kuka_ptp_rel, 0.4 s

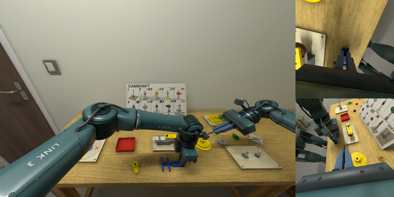R joints 59 70 -56 79 -46 86 -84, 460 -330 964, -1 82 -58, 100 0 -1, 4. L joints 91 -15 -104 70 -85 77 -5, 390 -161 854, 0 0 -100, -100 0 0, 9. Torso joints 355. Base. Camera 121 -1 1312, 89 -1 -46, -1 -100 0

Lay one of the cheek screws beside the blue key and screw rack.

R: GRIP(0.4)
L: PTP_REL {A1 -0.70, A2 -0.45, A3 -0.48, A4 -0.85, A5 -0.34, A6 -0.43, A7 -0.30}
L: GRIP(6.9)
